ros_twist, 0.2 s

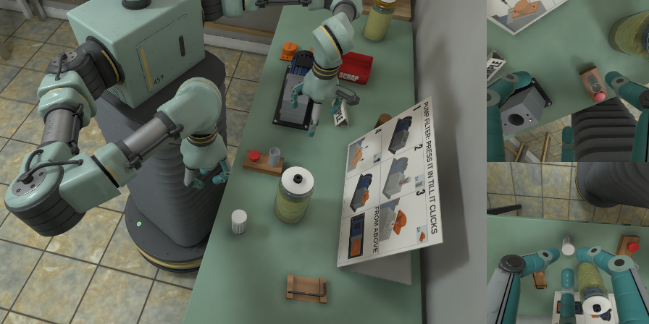R 393 -167 251, 0 0 -100, 0 100 0, 26, tips 0 -21 147, 18 10 147, -18 10 147. L 460 174 220, 1 0 -100, 48 -88 0, 104, tips 0 60 147, 52 -30 147, -52 -30 147. Base. Camera 726 -457 943, -35 45 -82, 77 64 2

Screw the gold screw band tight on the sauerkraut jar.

right_twist: {linear: {x: 0.000, y: 0.000, z: 0.000}, angular: {x: 0.00, y: 0.00, z: 0.00}}
right_gripper: {position: 0.025}
right_thumb: {thumb_x: 0.000, thumb_y: 0.000, thumb_z: 0.000}
right_index: {index_x: 0.000, index_y: 0.000, index_z: 0.000}
right_middle: {middle_x: 0.000, middle_y: 0.000, middle_z: 0.000}
left_twist: {linear: {x: -0.095, y: 0.220, z: -0.008}, angular: {x: 0.02, y: -0.01, z: 0.60}}
left_gripper: {position: 0.104}
left_thumb: {thumb_x: 0.000, thumb_y: 0.000, thumb_z: 0.000}
left_index: {index_x: 0.000, index_y: 0.000, index_z: 0.000}
left_middle: {middle_x: 0.000, middle_y: 0.000, middle_z: 0.000}
cmd_vel: {linear: {x: 0.000, y: 0.000}, angular: {z: 0.00}}
